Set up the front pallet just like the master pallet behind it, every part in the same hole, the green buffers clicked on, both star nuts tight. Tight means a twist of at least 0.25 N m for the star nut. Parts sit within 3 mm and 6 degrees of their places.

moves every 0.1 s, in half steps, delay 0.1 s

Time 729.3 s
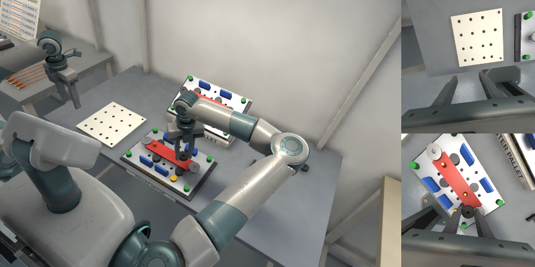C545 R497689405500600499594500533039e569623360 L379672451500600500586500449066e310640417

R385498581503454501500
R385498581503456501500
R386500580503460501500
R391500576503464501500
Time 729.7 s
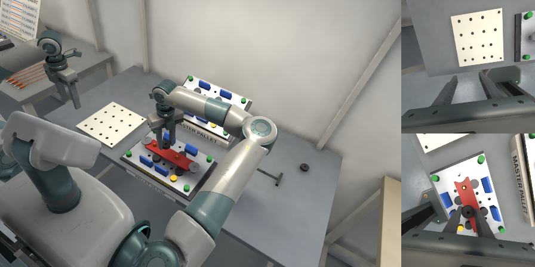C545 R478689419500600499583501556039e551624375 L379672451500600500586500449066e310640417

R400502570503470501500
R414504559503476501500
R431508547503482501500
R455512533
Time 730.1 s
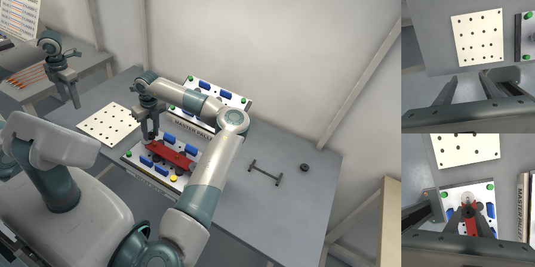C545 R463690430500600499573501568039e535626384 L379672451500600500586500449066e310640417

R475516517502494499500
R492512506
hold
hold
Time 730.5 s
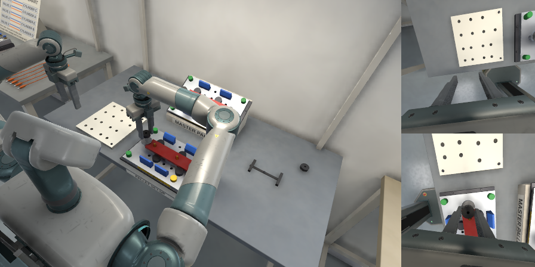C545 R460692432500600500572500570039e531627386 L380672451500600500586500449066e310640417

R501500497
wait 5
R502496495
hold
hold
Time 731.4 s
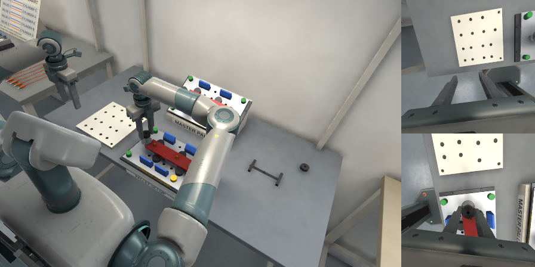C545 R460693432500600500572500570039e531627386 L379672451500600500586500449066e310640417

R501498497
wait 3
R499500498
R499504498
R499506498
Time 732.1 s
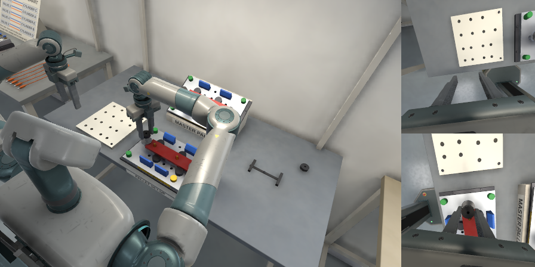C545 R460693432500600500572500570039e531628386 L379672451500600500586500449066e310640417

R499510498
R499510498
R501510497
R501510497
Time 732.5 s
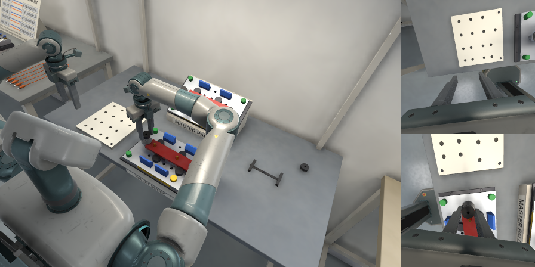C545 R459694432500600500572500570039e531629386 L379672451500600500586500449066e310640417

R500510496
R500512496
R500510496
hold
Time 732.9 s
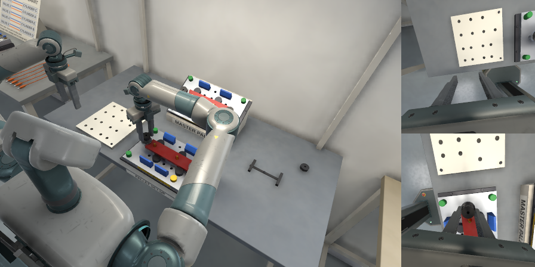C545 R459696432500600500572500570039e531630386 L379672451500600500586500449066e310640417

R501500497
hold
hold
R501500497501546502500e499490498
R501500497501590502500
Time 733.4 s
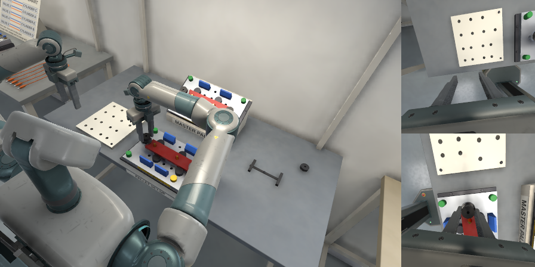C545 R459697432500600500572500569039e531630386 L379672451500600500586500449066e310640417

R501500497500626500500
R501500497500640500500
R501500497500644500500
R501500497500644500500
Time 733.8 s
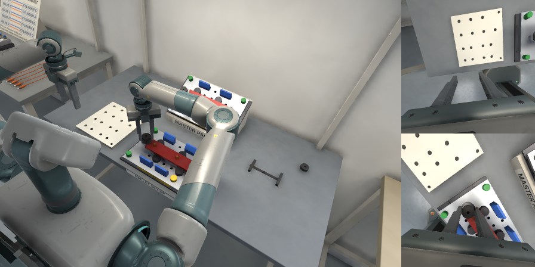C545 R459697432500600500600500509039e531626385 L379672451500600500586500449066e310640417

R501500497500644500500
R501500497500644500500
R501500497500644500500
R501500497500644500500e492474497
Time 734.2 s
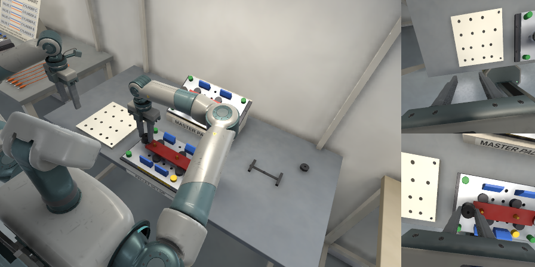C545 R459697432500600500575500434039e530623385 L379672451500600500586500449066e310640417

R501500497500644500500
R501500497500644500500
R501500497500646500500
R501500497501646502500e489472496
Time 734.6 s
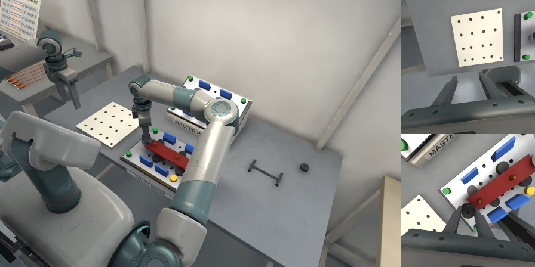C545 R459697432500600500504500400039e529618384 L379672451500600500586500449066e310640417

R501500497501646502500
R501500497500644500500
R501500497500644500500
R501500497500644500500e480462494
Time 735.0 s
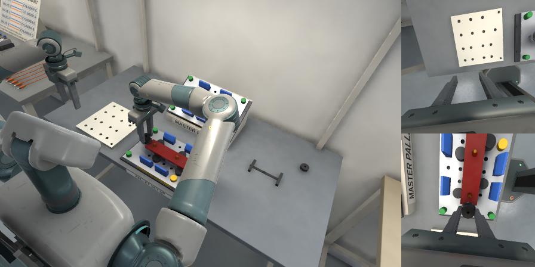C545 R459697432500600500438500422039e528614383 L379672451500600500586500449066e310640417

R501500497500644500500
R501500497500644500500
R501500497500644500500
R501500497500644500500
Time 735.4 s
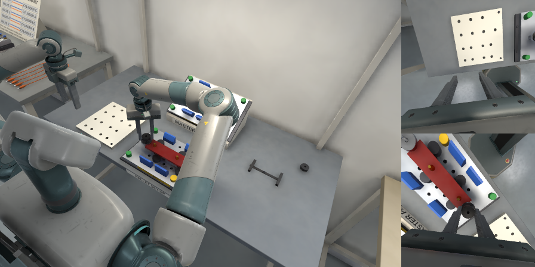C545 R459697432500600500400500501039e524606382 L379672451500600500586500449066e310639417

R501500497500644500500
R501500497500644500500e465458489
R501500497500644500500
R501500497500644500500
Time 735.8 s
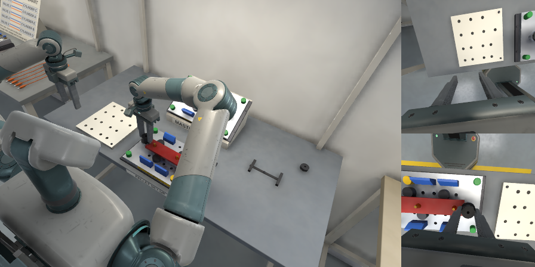C545 R459697432500600500425500566039e521601380 L379672451500600500586500449066e310639417

R501500497500644500500
R501500497500638500500
R501500497500600500500
R501500497500556500500
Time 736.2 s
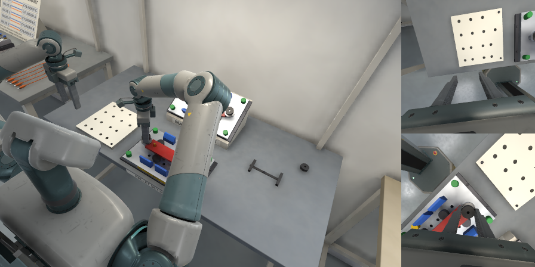C545 R459697432500600500505500600039e513592377 L379672451500600500586500449066e310640417

hold
hold
hold
hold
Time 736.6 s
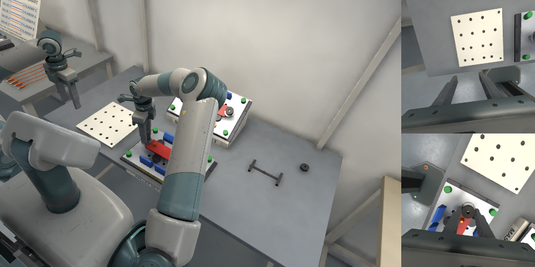C545 R459697432500600500521500598039e512591377 L379672451500600500586500449066e310640417

R501500497500500500510
hold
hold
hold
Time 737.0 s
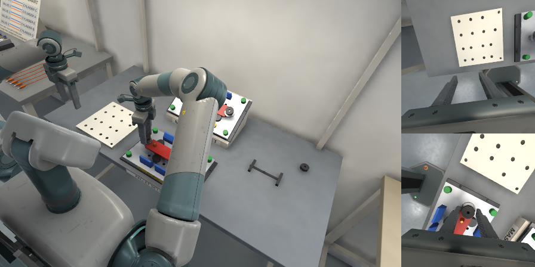C545 R459698432500600500521500598049e512591377 L379672451500600500586500449066e310640417

R500496496502476499500
R500496496502434499500
R500496496500394500500
R501498497500370500500
